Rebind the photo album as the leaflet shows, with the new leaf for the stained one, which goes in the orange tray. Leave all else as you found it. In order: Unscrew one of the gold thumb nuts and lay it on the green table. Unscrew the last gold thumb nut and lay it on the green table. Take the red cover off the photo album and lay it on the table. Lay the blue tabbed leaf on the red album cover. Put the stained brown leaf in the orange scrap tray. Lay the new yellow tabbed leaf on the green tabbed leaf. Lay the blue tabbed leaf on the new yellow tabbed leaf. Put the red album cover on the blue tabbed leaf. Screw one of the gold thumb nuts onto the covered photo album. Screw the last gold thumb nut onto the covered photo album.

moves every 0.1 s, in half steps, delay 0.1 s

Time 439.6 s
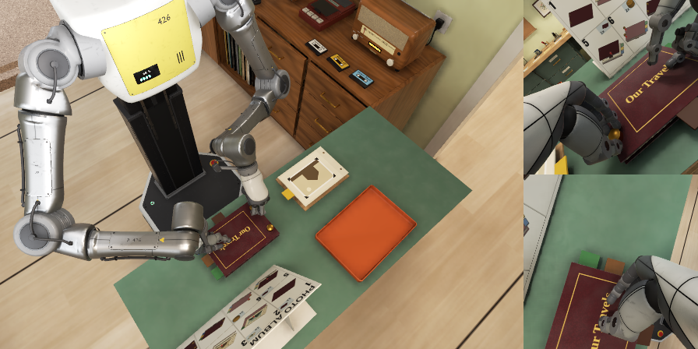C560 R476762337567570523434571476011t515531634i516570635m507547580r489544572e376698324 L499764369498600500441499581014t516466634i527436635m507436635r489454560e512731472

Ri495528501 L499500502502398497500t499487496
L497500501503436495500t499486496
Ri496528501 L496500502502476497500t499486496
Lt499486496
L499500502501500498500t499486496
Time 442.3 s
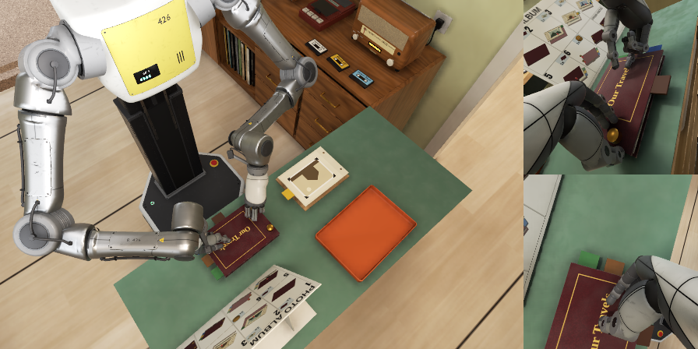C560 R476762337567570523434571477011t515531634i516569635m507547580r489544572e376698324 L499765369502600500515499599037t514476634i526423635m507423635r489457571e538716473

L502496501502608504500
L502496501501602506500
L506498499502594504500
L507498497502590501500
L503496499502590501500i500501500
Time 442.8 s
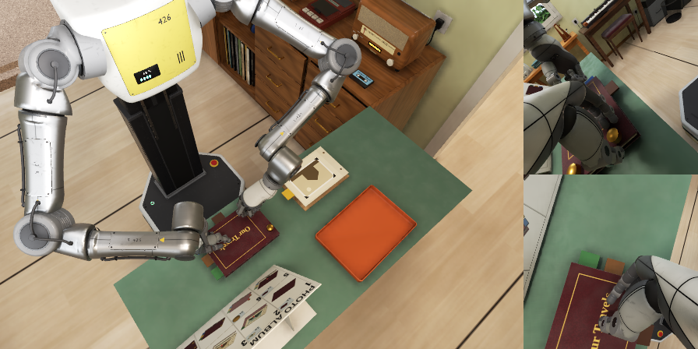C560 R476762337567570523434571476011t515531634i516570635m507547580r489544572e376698324 L499765369502600499590499544037t514476634i526422635m507423635r489457571e562678449

L499496502503592502500
L497496501503600502500
L496496499503608499500
L496498499503610499500
L497498498504610498500e432494408
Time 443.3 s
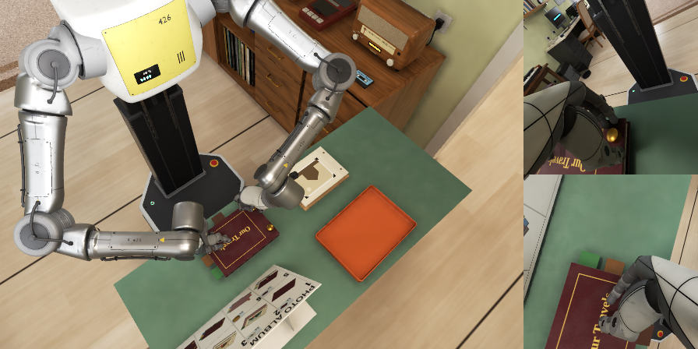C560 R476762337567570523434571476011t515531634i516570635m507547580r489544572e376698324 L499764369500600498589499454037t514476634i526424635m507423635r489457571e554672426

Ri497527501 L498498499502610497500
L498496499502610497500e436488427
L499498502502610497500
L500498500501598498500e454486451
L498498499501556498500
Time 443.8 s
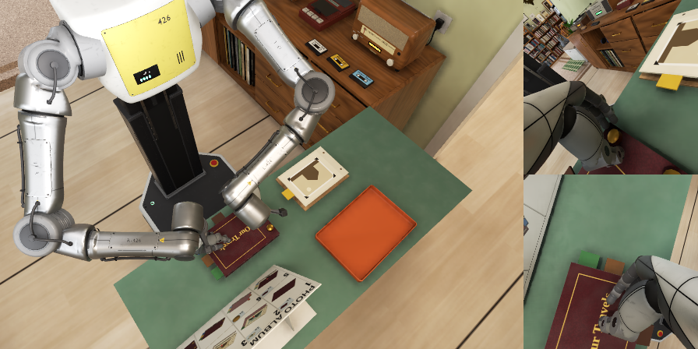C560 R476762337567570523434571477011t515531634i516569635m507547580r489544572e376698324 L499764369499600500506500400036t514476634i526424635m507423635r489457571e539670406

hold
hold
Lt500498500i500502500m500501500
Lt501495500i500505500m500504500
hold
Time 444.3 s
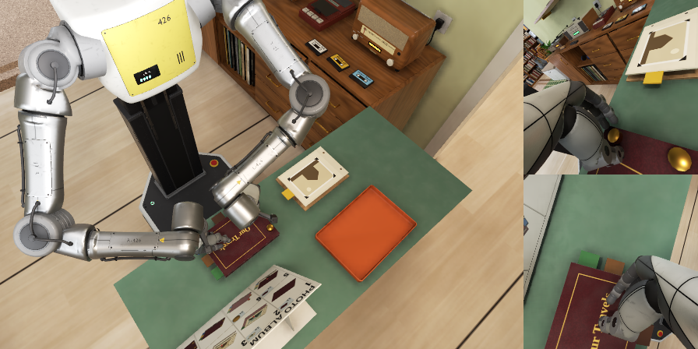C560 R476762337567570523434571477011t515531634i517569635m507547580r489544572e376698324 L499764369500600500491500400035t514475634i526425635m507423635r489457571e535669403

Lt501496500i500505500m500504500
Ri496526501 Lt501497500i500505500m500504500
Lt501497500i500505500m500504500
Ri496526502 Lt501497500i500505500m500504500
Lt501497500i500505500m500504500
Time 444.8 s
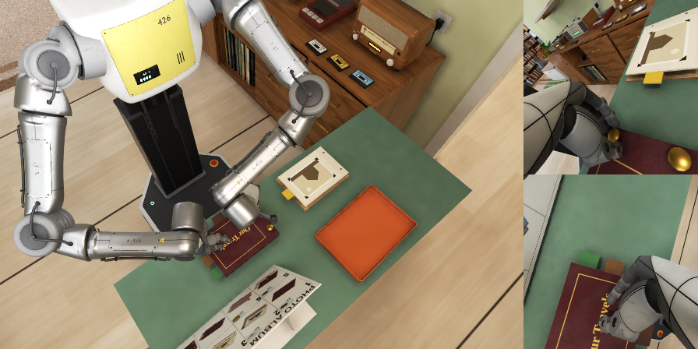C560 R476762337567570523434571477011t515531634i516569635m507547580r489544572e376698324 L499764369500600500491500400021t515468634i526433635m507430635r489457571e535669403

Lt501497500i500505500m500504500
L501500503t500501500i500500499m500504500
Li500499499m500504500
Ri496527501 Lt500495499i499504499m500501500
Lt501489498i499507499m500502499r500499498
Lt501492498i499506499r500500497
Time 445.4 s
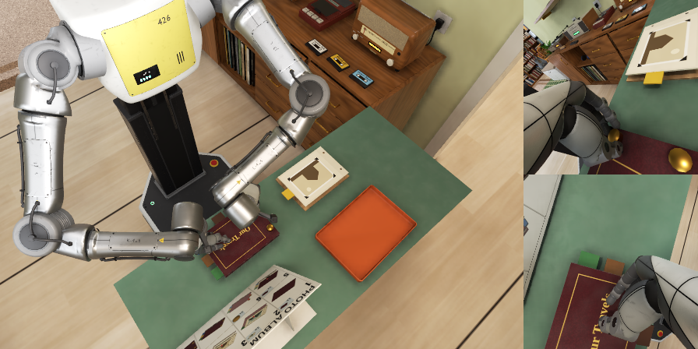C560 R475762337567570523434571477010t515531634i516569636m507547580r489544572e376698324 L499764369500600500491500400018t515469634i526434635m507435635r489457571e536669403

L500500500500488500500t500492498m500503498r500500497
L499500502500446500500t500491497i499506498r500500497
L499500502500408500500t500491497m500504498r500500497
Ri496528500 L501500503500394500500t501490497i499507498r500500497e547514552
L501500503499390502500t501488497m499505498r500499497
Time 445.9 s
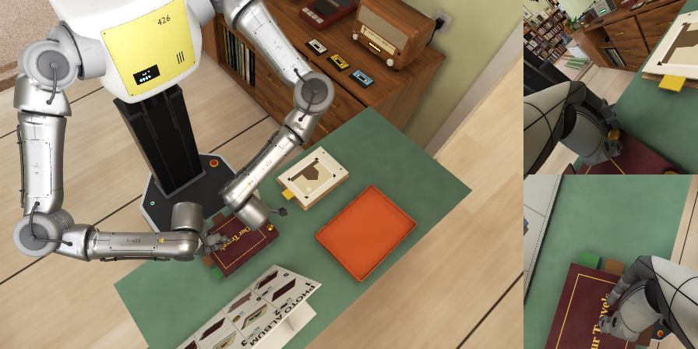C560 R475762336567570523434571477010t515531634i516569636m507547580r489544572e376698324 L499764369500600500529500404015t516466634i526436635m507435634r489456566e540671408

L502500501499390502500t501487496i498508497r500499497e560508575
L502500501499392502500t501486496r500499497
L502500501499392502500t501487496m500505498e556502585
L502500501497392501500t500487496r500499498
L502500501497396501500t500488497
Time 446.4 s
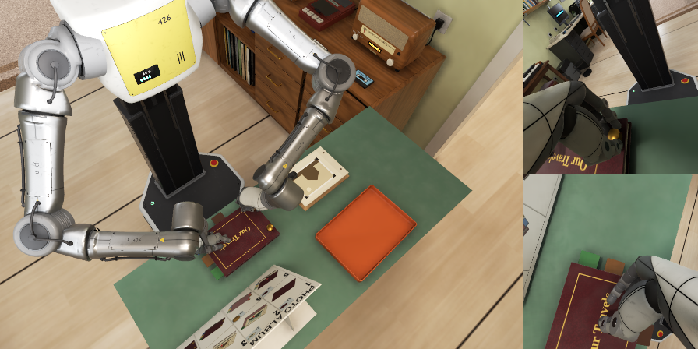C560 R476762337567570523434571476011t515531634i516570635m507547580r489544572e376698324 L499764369501600501597499476014t516466634i526436635m506435634r489455561e555672427

L502500501497402501500t500488497i498510497r500498499e533512583
Ri496527502 L501500503497408501500t500489497e517554599
L498500503496410502500t500489497
L496500502496406502500t500489497
L497500501496398499500t500488497
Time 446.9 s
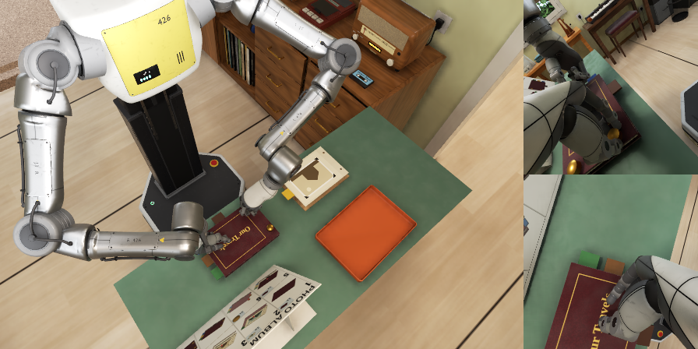C560 R476762337567570523434571476011t515531634i516569635m507547580r489544572e376698324 L499764369500600502578499563014t516465634i527436636m506435634r489453560e561682452

L499502502497390498500t500488496
Ri497527501 L499500502497390498500t500487496
L500500500498390496500t500488497
L500502500499388497500t500488497
L500502500501388496500t500488497m500504499
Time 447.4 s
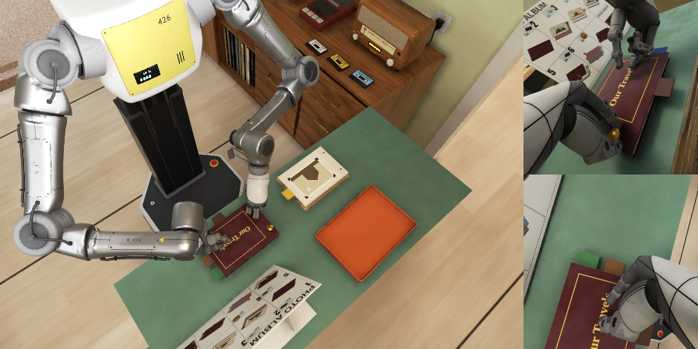C560 R476762337567570523434571476011t515531634i516570636m507547580r489544572e376698324 L499764369499600501489499599014t516466634i527437636m506435634r489453560e535718473

Ri496527501 L499500502501390496500t500487496e356566459
L499500502501390496500t500487496e374542440
L499502502501390496500t500487496e386526426
L499500502502414497500t500487496
L499500502502460497500t500487496m500503499
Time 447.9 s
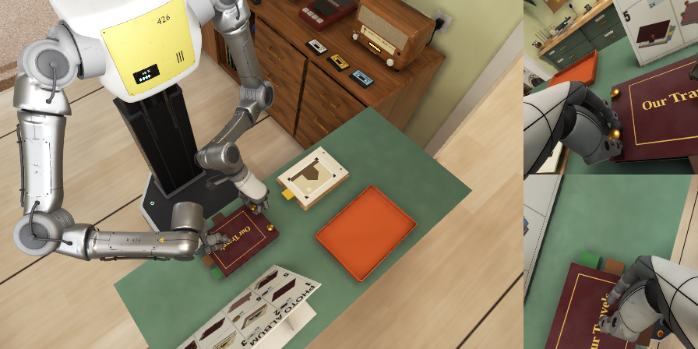C560 R476762337567570523434571477011t515531634i516569636m507547580r489544572e376698324 L499764369498600499408499540014t516466634i527437636m506436635r489453560e499734462

L501500503502490497500t500487496
Lt500487496
Ri496528500 Lt500487496
L501500503500500500500t500487496
Lt500487496
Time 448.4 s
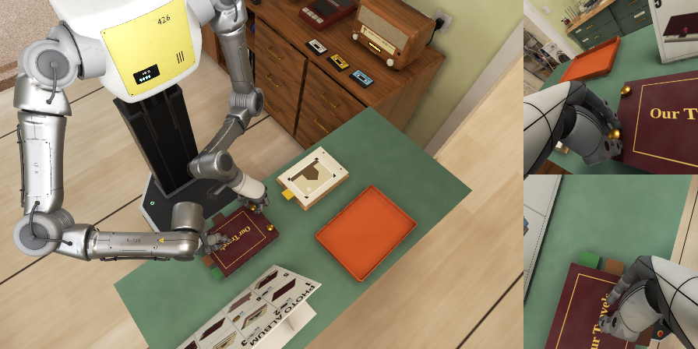C560 R476762337567570523434571477011t515531634i516569635m507547580r489544572e376698324 L499764369500600500403500523014t516466634i527437636m506436635r489453560e493735458

Ri496528501 Lt500487496i497510496
Lt500487496
Lt500492498i498506498m500502499
Lt500499500i500501500m500501500
Lt500501500i501500500m500499500
Li500499500
Lm500498500
L500498500t500501500i499499500
Ri496528502 Lt499504500i500496500m500496500
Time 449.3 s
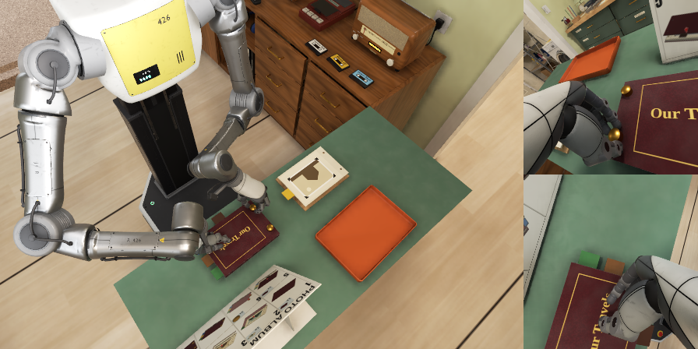C560 R476762337567570523434571476011t515531634i516570635m507547580r489544572e376698324 L499764369500600500403500523017t516468634i527435636m506434635r489453560e493735458

Ri496527502 Lt499508499i500489499m500492500r500502504
Lt499508499i499489499m500491500r500501505
Lt499504500i499493500r500501506
Lr500501506
Lr500501505
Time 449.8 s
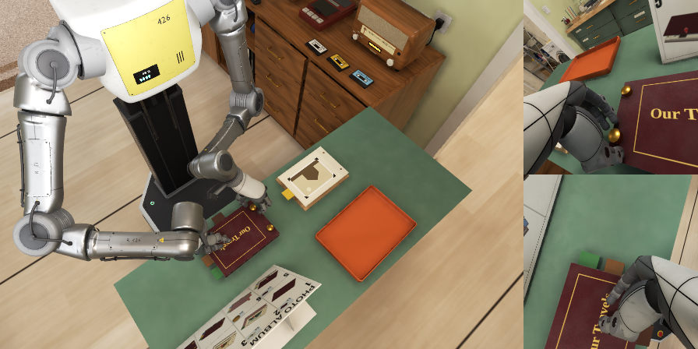C560 R475762336567570523434571476011t515531634i516569636m507547580r489544572e376698324 L499764369500600500403500523035t514476633i526424635m506425635r489454564e493735458

L499500502500518500500t500499500r500502504
Ri497528501 L499500502500560500500
L502500501500594500500e615478559
L503500502500608500500
L502500504499610502500e639442552
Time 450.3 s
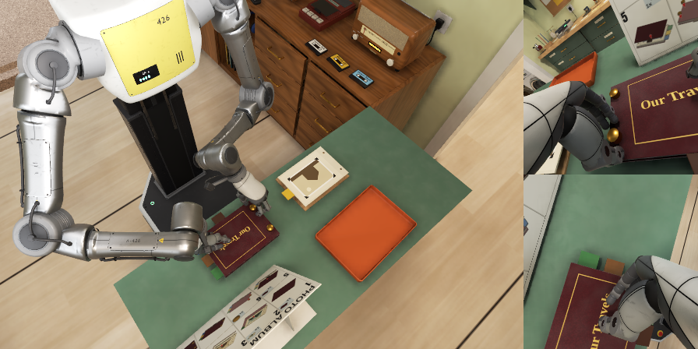C560 R475762337567570523434571477011t515531634i517569636m507547580r489544572e376698324 L499764369501600501419500559036t514476634i526423636m506424635r489457571e506733465

L499498502498610503500
Ri496528500 L499498502499610504500
L501498503501610503500e636390489
L502498501499610504500
L500496500501610506500
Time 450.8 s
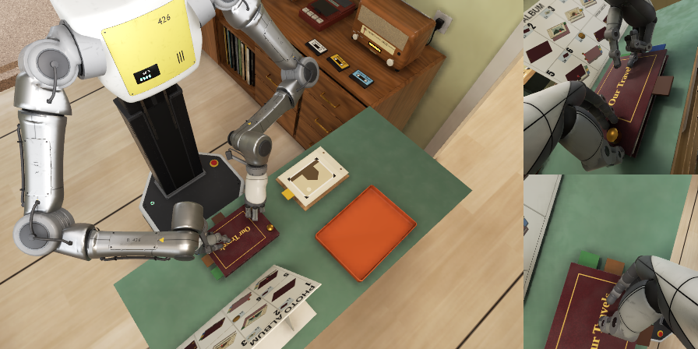C560 R476762337567570523434571477011t515531634i516570635m507547580r489544572e376698324 L499765369502600501511499599036t514476634i526423636m506424635r489457571e543712471

L500496500501606506500
Ri496527501 L502496501502592504500
L504496501501582503500
L506498499502580501500e501400389
L504496498503582499500e480472423
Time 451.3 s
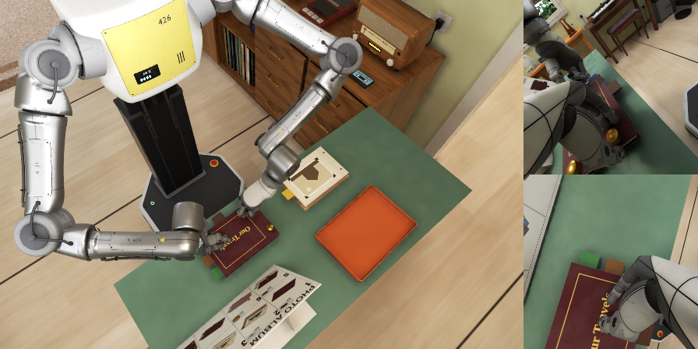C560 R476762337567571523433571476011t515531634i516570635m507547580r489544572e376698324 L499765369501600499587500550036t514475634i526423636m506424635r489457571e563673445

L497496501504586501500
L495496504503596502500
Ri496527502 L494496501503606502500
Ri496526502 L496498499504610501500
L497498498504610498500e432496408
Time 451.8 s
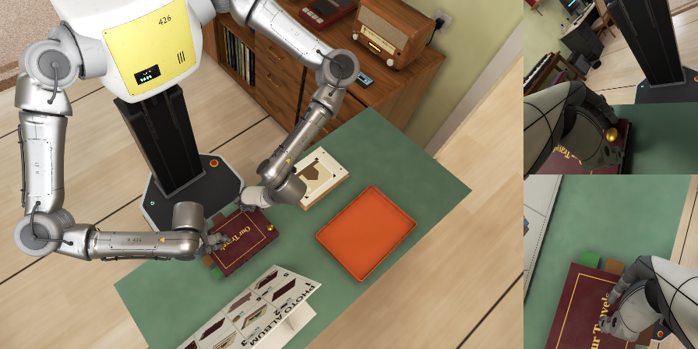C560 R476762337567571523433571476011t515531634i516570635m507547580r489544572e376698324 L499764369500600498594500467036t514475634i526423636m506424635r489457571e555672426

L498498499502610497500
L498498499502610497500e434488426
L499498502502610497500
L500498500501602498500
L499498502501564498500e470490470
